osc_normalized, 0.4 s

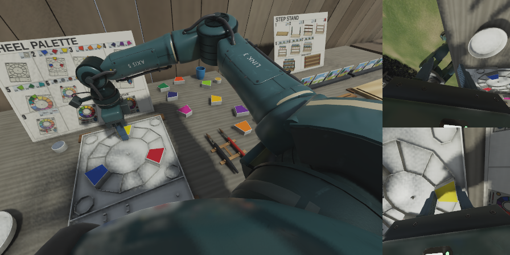R 499 -79 24, 0 0 -100, 96 -28 0, 46. L 286 326 156, -32 -20 -93, 73 -68 -10, 58. Base. Head -39 46. Camera 92 -51 385, 54 -44 -72, -63 -78 0

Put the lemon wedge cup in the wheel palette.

[0.000, 0.000, -0.003, 0.000, 0.000, 0.014, -0.04, 0.000, 0.000, 0.000, 0.000, 0.000, 0.000, -0.06, 0.000, 0.000, 0.000, 0.000, 0.000]
